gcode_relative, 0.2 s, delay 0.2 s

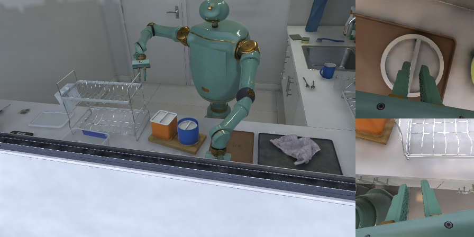R 406 -312 215, 41 41 -81, 71 -70 0, 22. L 647 480 53, 30 17 -94, 50 -87 0, 17. Base. Camera 1330 998 994, -55 -60 -57, -70 71 -7

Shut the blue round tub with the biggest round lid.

T2 G91 G1 X2.4 Y1.7 Z-10.1
